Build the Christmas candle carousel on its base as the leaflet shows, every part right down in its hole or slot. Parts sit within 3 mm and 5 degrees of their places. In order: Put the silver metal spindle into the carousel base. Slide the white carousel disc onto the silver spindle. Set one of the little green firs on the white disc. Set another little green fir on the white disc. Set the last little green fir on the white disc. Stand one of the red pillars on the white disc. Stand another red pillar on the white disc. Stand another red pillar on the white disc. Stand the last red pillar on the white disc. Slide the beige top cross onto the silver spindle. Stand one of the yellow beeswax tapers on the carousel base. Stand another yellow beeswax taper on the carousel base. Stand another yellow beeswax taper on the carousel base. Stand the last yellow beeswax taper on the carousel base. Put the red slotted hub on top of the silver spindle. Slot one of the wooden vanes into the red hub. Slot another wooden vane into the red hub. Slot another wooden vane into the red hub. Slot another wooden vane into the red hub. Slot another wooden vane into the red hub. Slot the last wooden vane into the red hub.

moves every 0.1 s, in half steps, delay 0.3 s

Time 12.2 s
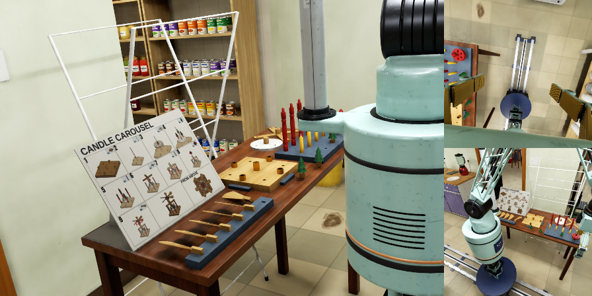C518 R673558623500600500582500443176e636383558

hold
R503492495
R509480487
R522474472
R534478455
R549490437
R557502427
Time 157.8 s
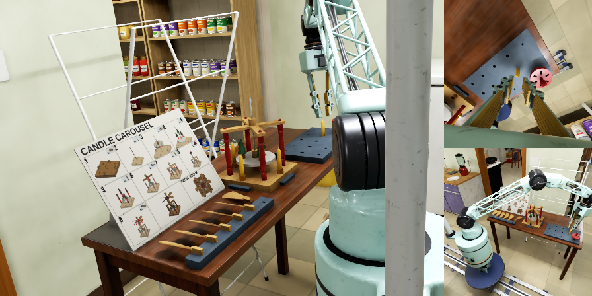C518 R586614680503598478599500517028e571497587

R500516498
hold
hold
hold
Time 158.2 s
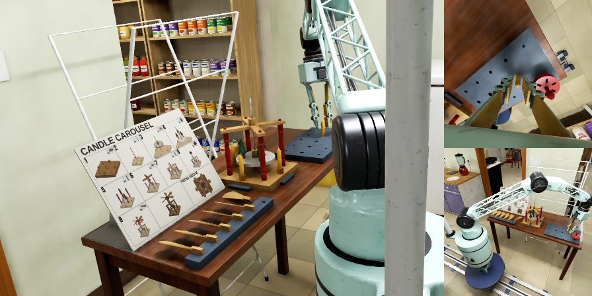C518 R586623679504598479599500517028e571498588

hold
R500500500500500500472
hold
hold
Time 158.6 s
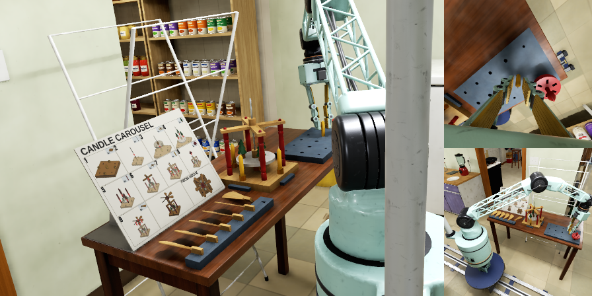C518 R586623679504598479599500517028e571498588

hold
hold
hold
hold
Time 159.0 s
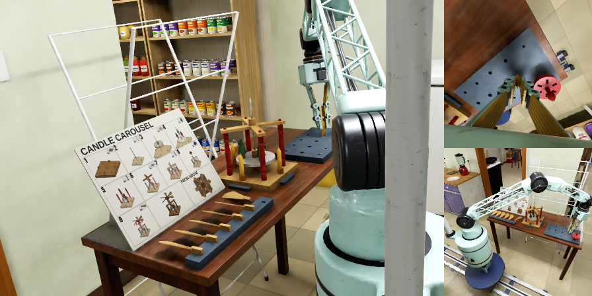C518 R586623679504598479599500517013e571498587

hold
R500484500
R500466498
R500448498
R495442495
R480438484498504500500
R464442470498508500500
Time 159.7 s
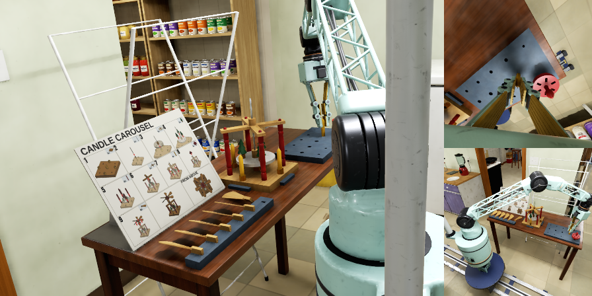C518 R586620679504598479599500517012e571496587

R444446456498516500500
R431456443498524500500
R421470435498528500500
R418480433497532503500
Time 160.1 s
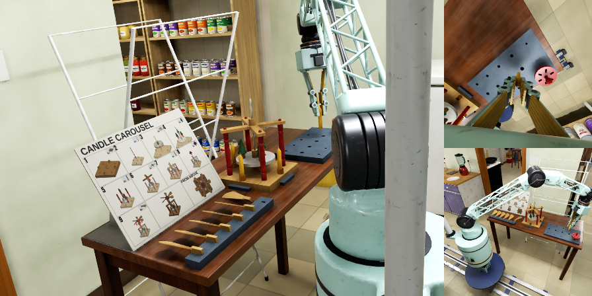C518 R581608676503598480599500514012e568487582

R418490433497534503500
R418496431495536503500
R417498429497536503500
R419500429497534505500
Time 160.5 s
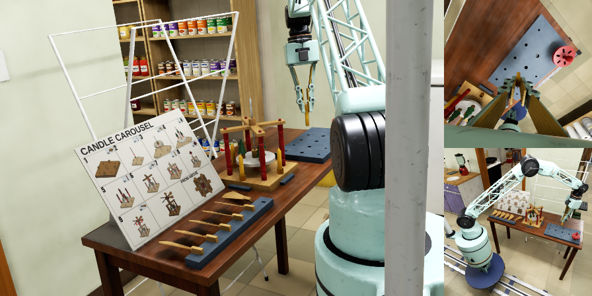C518 R565601663500598480600499494012e561470571

R419502427497534505500
R421506426497534503500
R425510425497530503500
R429518428497526503500
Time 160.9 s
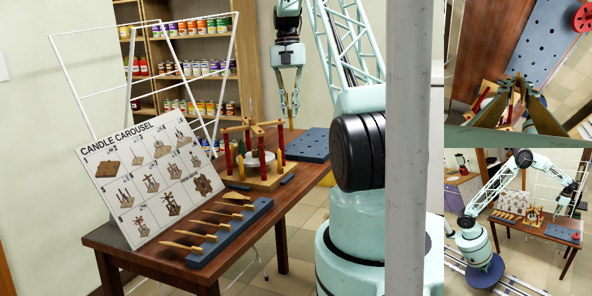C518 R545600645493598481594499465012e552456559

R441530436497520503500
R454538447497512503500
R474540469
R488534486
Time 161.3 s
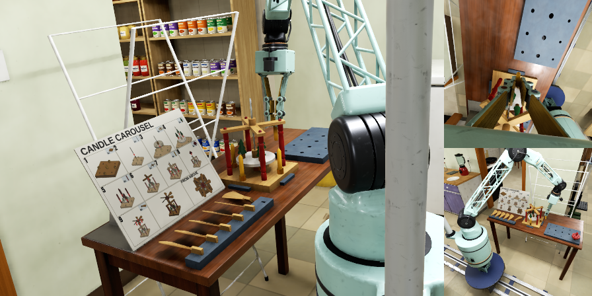C518 R529603630489598482584500446012e546449551

R499520496
hold
R500500500
hold
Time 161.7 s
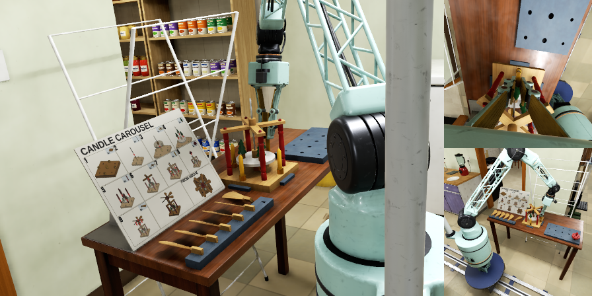C518 R525610624488597481582500443012e544449552

hold
hold
R500500500502500500500
R500504502
